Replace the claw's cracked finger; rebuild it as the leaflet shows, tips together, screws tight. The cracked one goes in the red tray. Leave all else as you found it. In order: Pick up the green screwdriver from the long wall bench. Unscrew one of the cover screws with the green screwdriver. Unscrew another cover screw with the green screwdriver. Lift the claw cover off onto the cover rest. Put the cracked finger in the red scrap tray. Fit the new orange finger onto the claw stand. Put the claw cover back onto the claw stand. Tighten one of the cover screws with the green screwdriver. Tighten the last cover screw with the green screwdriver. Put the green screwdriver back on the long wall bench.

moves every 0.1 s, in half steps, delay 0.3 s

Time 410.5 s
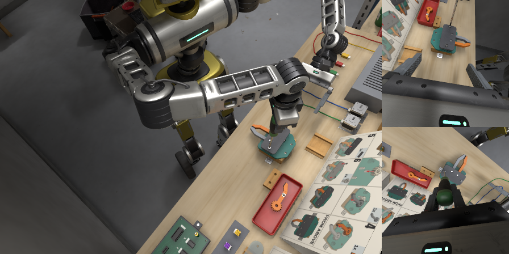C561 R539669337501600501505499600029e468609322 L566695370452565441423500563110e595634470

R496510498500622500500e501478509
R496510498500620500500e502478512
R498510499500620500500
R498510499500618500500
R498510499500604500500
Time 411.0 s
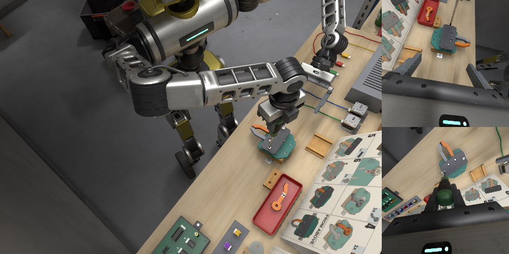C561 R539669336502600499592499539029e468602324 L566695370452565441423500563110e595634470

R500508500500578500500
R500498500500528500500
R500488500500476500500
R501486498500428500500
R502492501500396500500
